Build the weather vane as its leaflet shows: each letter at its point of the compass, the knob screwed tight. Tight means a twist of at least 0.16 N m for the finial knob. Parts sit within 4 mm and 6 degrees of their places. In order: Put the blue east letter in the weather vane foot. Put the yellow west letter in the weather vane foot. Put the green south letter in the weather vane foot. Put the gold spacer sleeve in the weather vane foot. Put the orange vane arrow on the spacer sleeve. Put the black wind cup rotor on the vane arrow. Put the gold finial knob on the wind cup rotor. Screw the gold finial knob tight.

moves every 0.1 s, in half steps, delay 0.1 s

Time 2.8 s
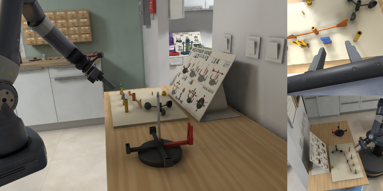C517 R463571514569571511526490404050e398465454

R501506529518512494500
R500502516511506497500
R500500506
hold
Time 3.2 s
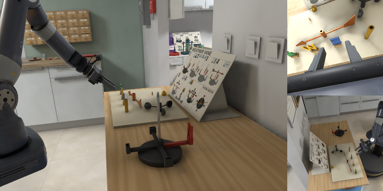C517 R463572520573567513518500402050e399468461

hold
R501498496500502500500
hold
R502504499
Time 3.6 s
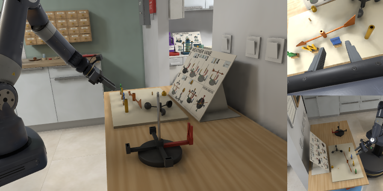C517 R463572520573567513517500402050e399468461

R510520500
R522536501500498500500
R534544504
R540544506
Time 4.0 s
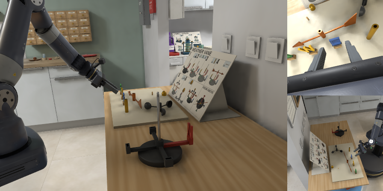C517 R466578521573567513518500402050e401471464

R542540504
R538534505
R526524502
R516516500
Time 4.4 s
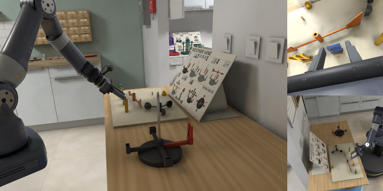C517 R475587522573567513518500402050e408477470

hold
R502500499
R500498500500500498460
R500498498500500498460
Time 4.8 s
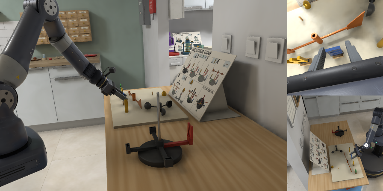C517 R477588522573567513518500402050e410479472

R499498498500500500460
R499498498500500500462
hold
R500498498
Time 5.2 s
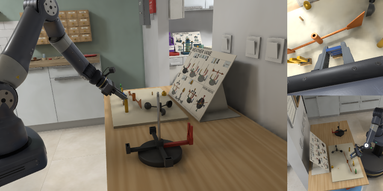C517 R476588523573567513518500402030e410479472

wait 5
R499496496
hold
hold
R500496498
R500478498
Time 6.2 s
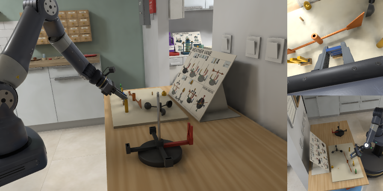C517 R476588522573567513518500402029e410479472

R499458496
R499446496
R499448498
R500458500
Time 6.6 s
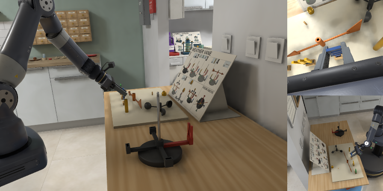C517 R476580522573567513518500402029e408475467

R500474498
R500488498
hold
R500498498
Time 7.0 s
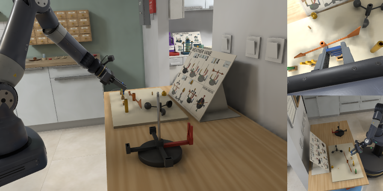C517 R476574522573567513518500402029e406472464

hold
hold
B498495499
B495485497
B492474494
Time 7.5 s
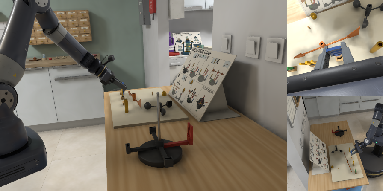C517 R477574521573567513518499402029e406472463

B490465492
B487457490
B484448488
B482444487
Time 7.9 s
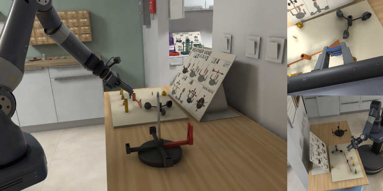C517 R487574502574567511515499401029e414472448

B481440487
B481438486
B481437486
B482440486
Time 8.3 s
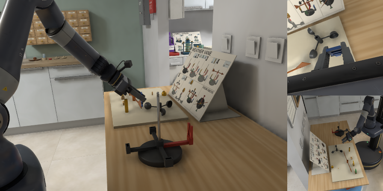C517 R502574470574567508511500401029e426472421

B482443487
B484448488
B486455490
B489463492
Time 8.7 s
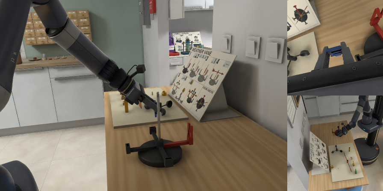C517 R514574442574567505507500400029e436472395

B492473494
B495483496
B498493498
hold
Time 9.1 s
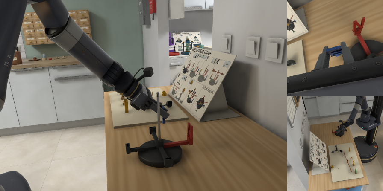C517 R519574429574567504506500400029e441472381

hold
hold
hold
R508476503500498500500
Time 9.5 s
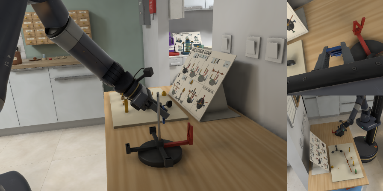C517 R519574430574567504506500400029e442472381

R515448508500496500500
R525418513500494500500
R532396516500488500500
R537384510500480500500
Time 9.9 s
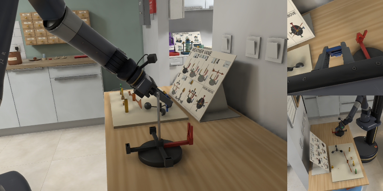C517 R523561432574567507510499400029e440469377

R538386503500472500500
R533400494500468500500
R528420487500466498500
R520440480500466498500
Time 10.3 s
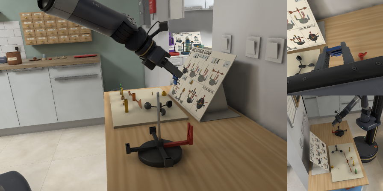C517 R531539433571567522530500405029e436463366

R513456477500466500500
R509468477500468500500
R507474477500472500500
R505480476500472500500
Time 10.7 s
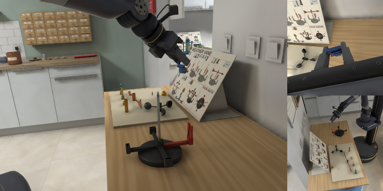C517 R534530428563567539552500415029e434460357

R503484474498470498500
R501490472498470498500
R500490468500468500500
R499490462500462500500
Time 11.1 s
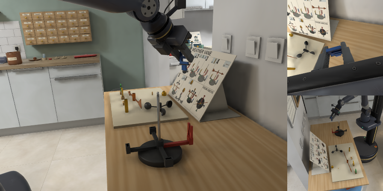C517 R535527423554567551569499428029e434459352

R499492456500456500500
R498492451500452500500
R498492445498448498500
R497494441498444498500
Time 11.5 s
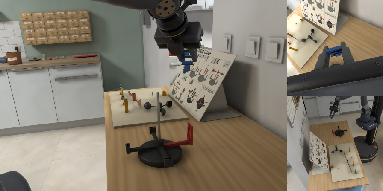C517 R534525413534567566589500455029e437460348

R493502441500444500500
R484524436500446500500
R474550432498450500500
R463578439498460500500
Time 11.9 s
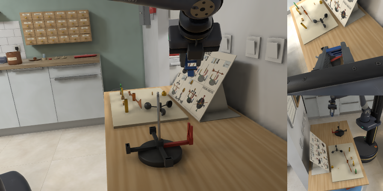C517 R532528399505567574600499494029e447463344

R456602450498470502500
R454610462498482502500
R453614468498490500500
R455608474498494500500
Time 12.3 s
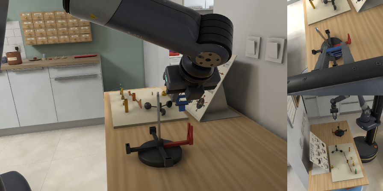C517 R523550389490567574599500514029e455467341

R460598479498496500500
R474580483
R485560490500498500500
R494536497
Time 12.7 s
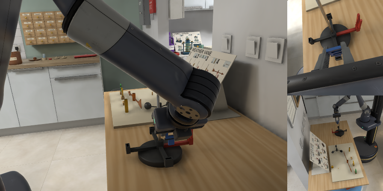C517 R515570385488567573599500517029e461470340

R498516500
R498504500
hold
hold
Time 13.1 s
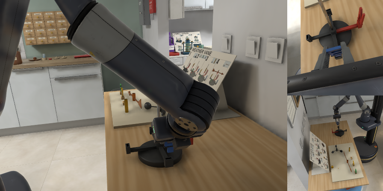C517 R515573385487567573599500517029e464472340

hold
R500500498
R500502498
R498506500
R496508502
R494510501498500502500
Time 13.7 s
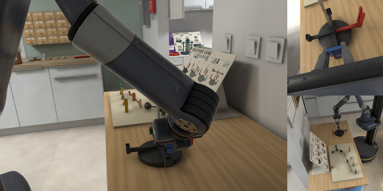C517 R515574385487567573599500517029e464472340

R494510501
R496510502
R496510500
R496510500
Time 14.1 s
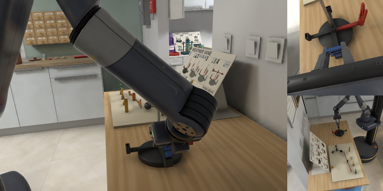C517 R514577385486567573598501517029e465473340

R498510500
R498510500
R498510498
R498510498
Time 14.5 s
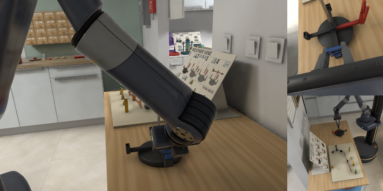C517 R513579385487567573598501517029e466474341

R500512498
R500512498
R500510498
R500508498
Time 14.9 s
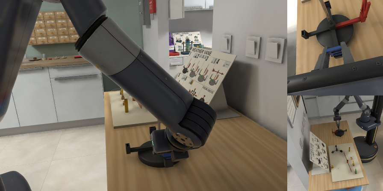C517 R514582385486567573598501517029e468476341

hold
R498500498500502500515
hold
R498500498498500500500
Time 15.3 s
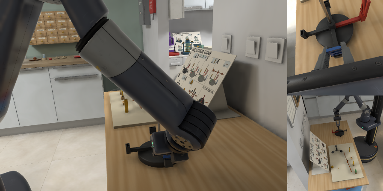C517 R514582385487567573599501516029e469476341

hold
hold
hold
hold
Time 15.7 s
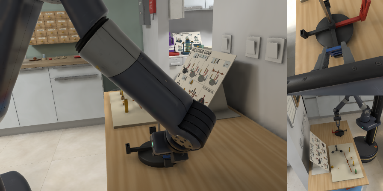C517 R513583385487567573599501517035e469476341

hold
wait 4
R500500500
R500500502
hold
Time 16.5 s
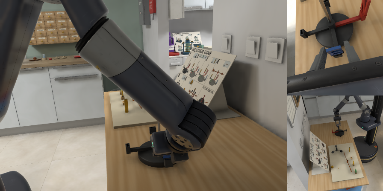C517 R514583385487568572599501517044e469476341

R498500500
hold
R498498498
R501486488
R503466472500500500481
R491448471500498500500
